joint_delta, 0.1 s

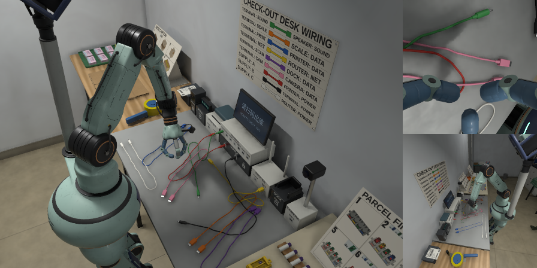R joints -28 33 125 143 -45 42, 322 64 113, -9 -50 -86, -93 -26 24, 24, tips 0 -20 133, 17 10 133, -18 10 133. Torso joints 322. Base. Camera -78 -919 1112, 36 68 -63, 88 -47 0

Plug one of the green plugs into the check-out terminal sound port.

R517509510546506534500i500500500m500500500
